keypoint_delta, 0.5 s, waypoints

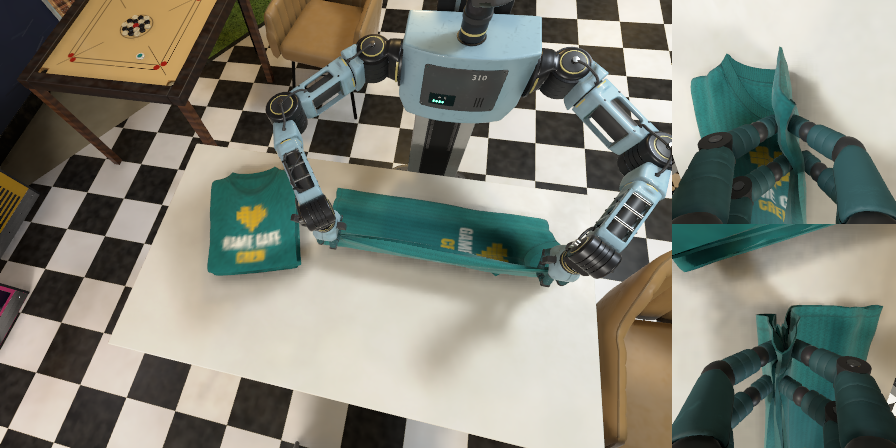R -104 958 417, 4 98 21, 21 -22 95, 0, tips 18 -7 129, 19 9 129, -19 1 126, -19 -16 128. L 458 957 293, 5 98 21, -21 21 -95, 0, tips 19 7 130, 19 -8 130, -19 5 127, -19 20 129. Base. Camera 1064, -9 91 42, 100 10 0

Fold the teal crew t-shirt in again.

R511436554499502492499503492t500528481i500461469m500471476r500533480 L514435555496502493497503493t500471481i500539469m500530471r500463478 B500500500
